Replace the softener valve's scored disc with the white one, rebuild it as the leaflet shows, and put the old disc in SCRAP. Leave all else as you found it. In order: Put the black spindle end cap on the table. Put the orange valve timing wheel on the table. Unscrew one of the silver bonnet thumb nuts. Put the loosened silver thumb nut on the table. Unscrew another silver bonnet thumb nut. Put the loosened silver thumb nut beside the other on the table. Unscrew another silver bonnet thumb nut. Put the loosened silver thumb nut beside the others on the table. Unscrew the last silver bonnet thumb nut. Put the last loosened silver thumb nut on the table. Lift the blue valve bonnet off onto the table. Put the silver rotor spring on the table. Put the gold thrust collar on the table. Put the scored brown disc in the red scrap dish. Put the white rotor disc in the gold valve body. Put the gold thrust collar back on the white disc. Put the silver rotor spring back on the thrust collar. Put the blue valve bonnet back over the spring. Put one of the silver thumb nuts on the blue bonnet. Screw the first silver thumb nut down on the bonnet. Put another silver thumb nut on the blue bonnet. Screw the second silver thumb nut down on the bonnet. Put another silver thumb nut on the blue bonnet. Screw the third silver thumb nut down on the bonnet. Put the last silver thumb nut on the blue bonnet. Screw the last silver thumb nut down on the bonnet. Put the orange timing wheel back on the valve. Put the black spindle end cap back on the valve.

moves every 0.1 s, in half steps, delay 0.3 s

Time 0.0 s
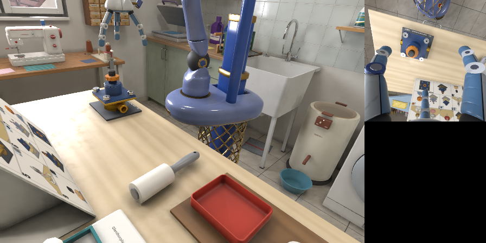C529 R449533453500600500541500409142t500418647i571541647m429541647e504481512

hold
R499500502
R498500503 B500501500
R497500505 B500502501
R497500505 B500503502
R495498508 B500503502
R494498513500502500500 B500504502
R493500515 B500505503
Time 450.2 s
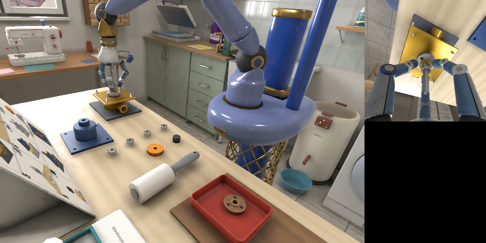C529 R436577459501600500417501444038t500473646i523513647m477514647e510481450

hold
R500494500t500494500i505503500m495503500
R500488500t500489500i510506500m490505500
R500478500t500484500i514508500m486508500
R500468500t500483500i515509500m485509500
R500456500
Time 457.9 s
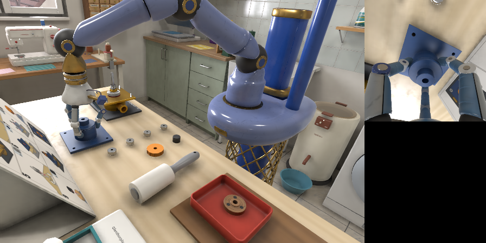C529 R428591402500600501416501446057t500464646i533520646m469518646e501500425

R500448500
R502442501
R501436503i466479483m533482483
R499430502
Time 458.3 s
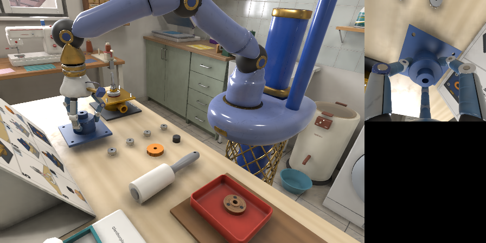C529 R428584402500600501416500446057t500464646i533520646m469518646e503497426

R500428500
R500428500
R501428506
R502432515
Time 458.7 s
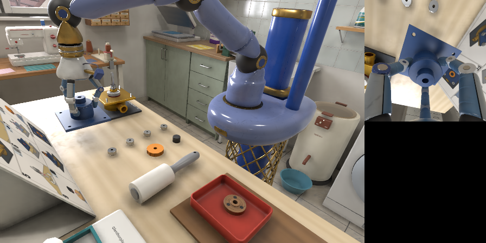C529 R428570402500600501416500446057t500464646i533519646m469518646e505493427

R504440531
R507450545
R511466557
R510480566
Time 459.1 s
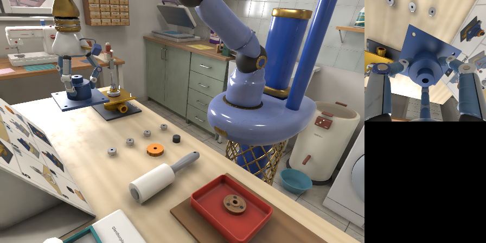C529 R428554405500600501416500446057t500464646i533519646m469518646e506490430

R508490569500498500500
R507496571
R508498569
R510498570
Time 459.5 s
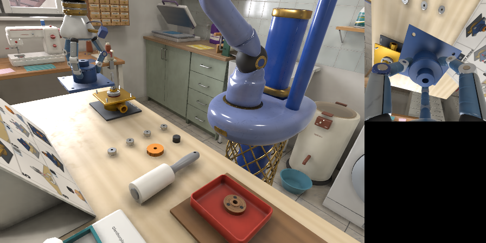C529 R430549417500600500416500445057t500464646i533519646m469518646e510483436

R510498570
R509498572
R509498572
R508498569
